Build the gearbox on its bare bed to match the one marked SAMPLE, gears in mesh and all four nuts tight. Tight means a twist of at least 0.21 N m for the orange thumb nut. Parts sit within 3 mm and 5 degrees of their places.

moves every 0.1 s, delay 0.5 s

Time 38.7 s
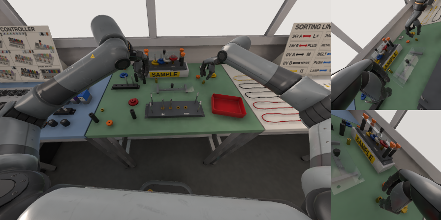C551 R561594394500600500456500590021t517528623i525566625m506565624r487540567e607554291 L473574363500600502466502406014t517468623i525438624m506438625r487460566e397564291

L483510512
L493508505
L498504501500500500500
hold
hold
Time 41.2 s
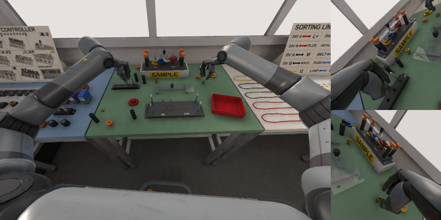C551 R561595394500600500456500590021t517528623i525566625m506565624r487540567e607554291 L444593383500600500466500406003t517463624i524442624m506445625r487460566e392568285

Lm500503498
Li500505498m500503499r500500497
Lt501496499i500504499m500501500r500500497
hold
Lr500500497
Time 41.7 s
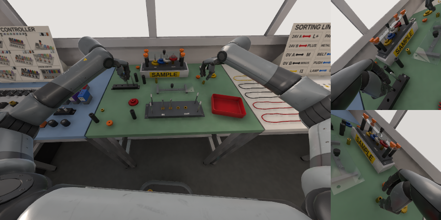C551 R561595394500600500456500590021t517528623i525566625m506565624r487540567e607554290 L444593383500600500466500406000t517461623i524444625m506448624r487460566e392568285

Lr500499498
hold
hold
L499499499
L499497499
L499492499
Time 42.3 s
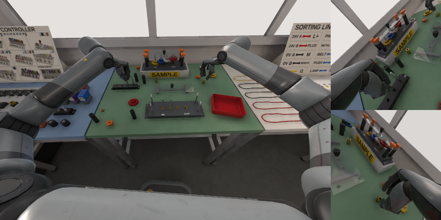C551 R561595394500600500456500590021t517528623i525566625m506565624r487540567e607554290 L444593383500600500466500406000t517460623i524444625m506450624r487460560e392568285

L500484499
L500472499
L501462499
L503459498
L508463495
L519469488
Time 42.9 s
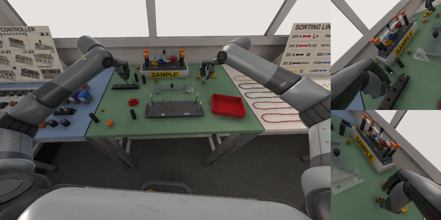C551 R561595394500600499456500590021t517528623i525566625m506565624r487540567e607554290 L444592383500600500466500406000t517460623i524444625m506450624r487459560e392568285

L531474481
L539480476501500500500
L543486474t500495498i500505498r500499499
L543490473501500499500t500494498
L543493473r500499498
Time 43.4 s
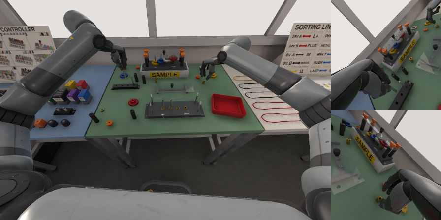C551 R561595394500600500456500590021t517528623i525566625m506565624r487540567e607554291 L446574382500600500466500406000t517460623i524444625m506450624r487459560e393561289

L544495472t501493498i500503499m500502499e513497513
L545497473501500500500
L544500473r500500499
L544502473501501499500
L544505473
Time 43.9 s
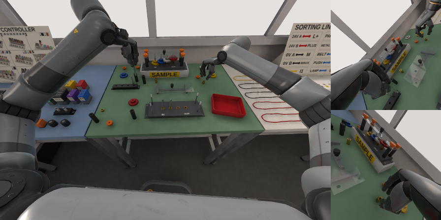C551 R561595394500600499456500590021t517528623i525566625m506565624r487540567e607554291 L466564369501600502466502406000t516460623i524444624m506450624r487458559e397559293

L543508473
L542512473501500499500
L541517475
L536524478
L529532482501500500500
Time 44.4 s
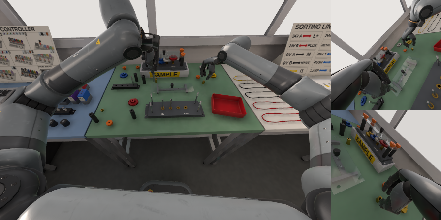C551 R561594394500600499456500590021t517528623i525566625m506565624r487540567e607554291 L493562353502600504466504406000t516459623i524444624m506450624r486458557e409559303

L516535490
L506535496t501496499
L501527499e495509495
L500516499t501497499i500503499r500500501
L500507500
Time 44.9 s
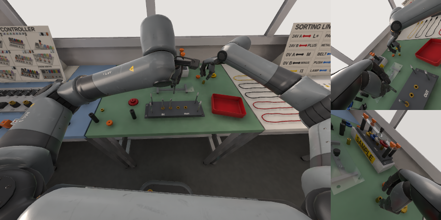C551 R561594394500600500456500590021t517528623i525566625m506565624r487540567e607554291 L515572340503600505466506406000t516459623i524444624m506450624r486458557e422563309

Lr500500502
hold
hold
hold
L500503499500500499500
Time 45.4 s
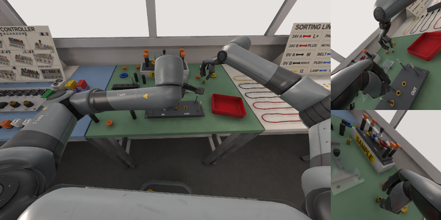C551 R561594394500600500456500590021t517528623i525566625m506565624r487540567e607554290 L518586338503600506466506406000t517459623i524444624m506450624r486458557e421567307

L499506499
L499507500500500499500
L500507500
L500507500
L500506500
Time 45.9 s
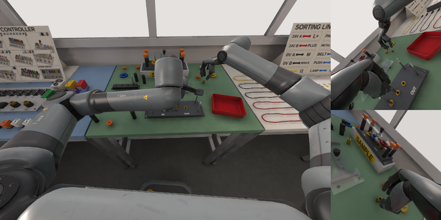C551 R561594394500600499456500590021t517528623i525566625m506565624r487540567e607554291 L518586338503600506466507406000t517459623i524444624m506450624r487458559e421568307

L500506500
L500505500
L500504500
hold
L500501499
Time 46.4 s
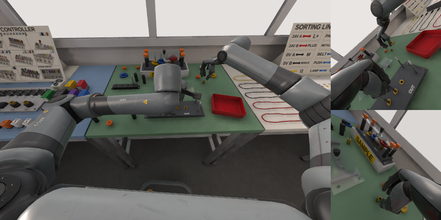C551 R561594394500600499456500590021t517528623i525566625m506565624r487540567e607554291 L518590338504600506466507406000t517459623i524444624m506450624r487458559e420570306

hold
hold
hold
L500500500t501497499m500499500r500501501
Lt500502500i500499500m500495501r500502504
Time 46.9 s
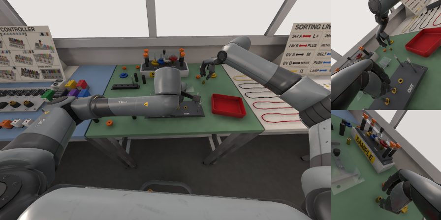C551 R561594394500600500456500590021t517528623i525566625m506565624r487540567e607554291 L518592338504600506466507406000t517460623i524444624m506450624r487458559e420571305

L499501500t500507500i500496500m500489501r500502507
Lt500509501i500495500m500489501r500501507
L500500500i500495500m500489501r500500504
Li500497500m500495500
Li500499500m500499500
hold
